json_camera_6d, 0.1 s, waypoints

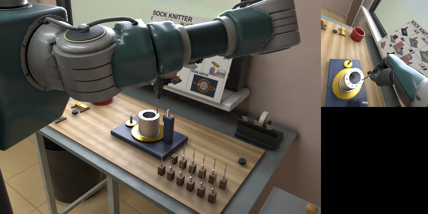R -8 -45 1012, -3 81 59, -24 -57 78, 0, tips 15 42 124, 17 53 125, 6 45 63, -10 43 56, -22 42 51. Base. Camera 636, 4 -88 -48
{"arm": {"position": [-0.008, -0.045, 1.012], "rotation": [-0.970, 0.116, -0.214, -0.241, -0.575, 0.782], "gripper": 0.000, "thumb": [0.015, 0.042, 0.124], "index": [0.017, 0.053, 0.125], "middle": [0.006, 0.045, 0.063], "ring": [-0.010, 0.043, 0.056], "little": [-0.022, 0.042, 0.051]}, "base": [0.000, 0.000, 0.000]}

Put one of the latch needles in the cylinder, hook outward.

{"arm": {"position": [-0.008, -0.042, 1.014], "rotation": [-0.970, 0.117, -0.214, -0.242, -0.576, 0.781], "gripper": 0.000, "thumb": [0.018, 0.053, 0.120], "index": [0.018, 0.042, 0.120], "middle": [0.006, 0.045, 0.063], "ring": [-0.010, 0.043, 0.055], "little": [-0.021, 0.041, 0.052]}, "base": [0.000, 0.000, 0.001]}
